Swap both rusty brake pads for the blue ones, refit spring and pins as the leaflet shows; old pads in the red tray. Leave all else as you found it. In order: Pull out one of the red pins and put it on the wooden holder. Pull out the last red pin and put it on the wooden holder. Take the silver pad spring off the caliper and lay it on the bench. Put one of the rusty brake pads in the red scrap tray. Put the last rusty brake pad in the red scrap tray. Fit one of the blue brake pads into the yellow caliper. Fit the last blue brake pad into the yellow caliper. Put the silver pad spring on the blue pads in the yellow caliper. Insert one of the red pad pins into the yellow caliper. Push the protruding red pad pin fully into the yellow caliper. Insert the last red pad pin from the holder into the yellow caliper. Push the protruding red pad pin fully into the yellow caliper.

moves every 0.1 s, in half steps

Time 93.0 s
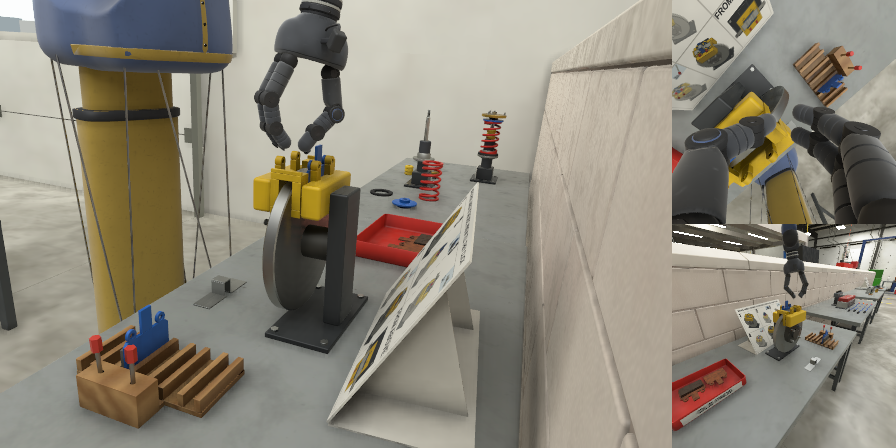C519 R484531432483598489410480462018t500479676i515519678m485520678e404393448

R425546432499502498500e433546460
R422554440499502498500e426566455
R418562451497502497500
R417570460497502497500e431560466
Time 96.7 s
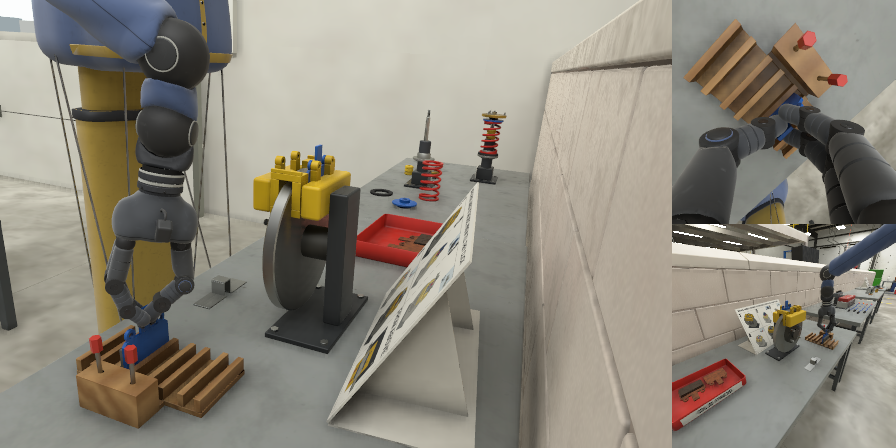C519 R437591405486598489408483465000t500492675i515502675m485508677e362441432

hold
Rt500516492m500484493
hold
R500494503
hold
R500490503
R500480503
R501464504
R505440512
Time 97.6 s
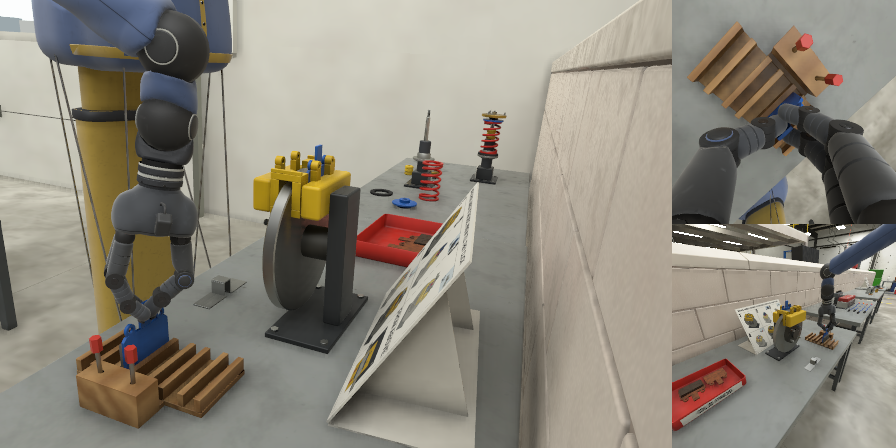C519 R437588405487598489408483465000t500492675i515502675m485508677e360440431

R509416524500502500500
R518404537499512498500
R521404547499526496500
R523416546499540493500
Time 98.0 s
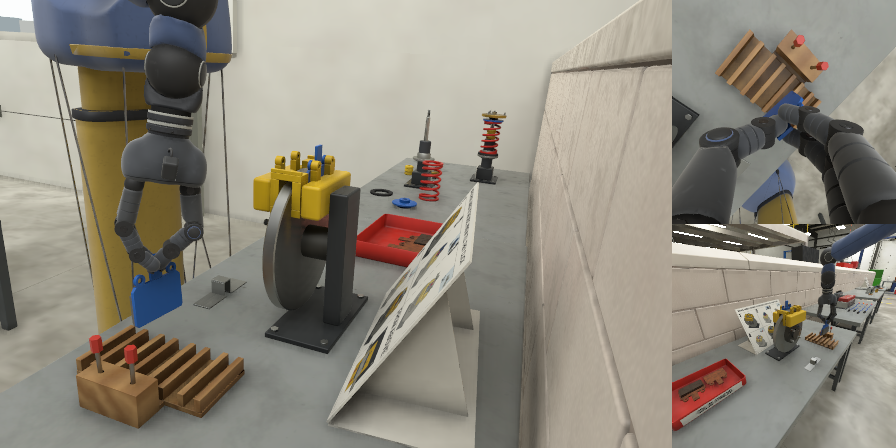C519 R440570412488599489405485474000t500492675i515502675m485508677e356432430

R522428542499552493500
R519438536501558492500e494484499
R517444533500560490500
R517444533500558490500
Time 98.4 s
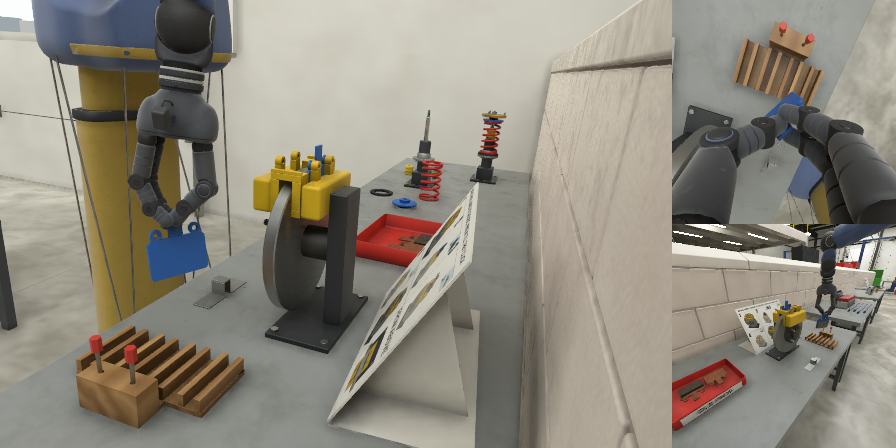C519 R444557419491599492401492514000t500493675i515502675m485508677e352428430

R516444531501558492500
R516446531502558493500m500483492e504464502
R517450530502558493500e507460502
R517448530502558493500e501460502
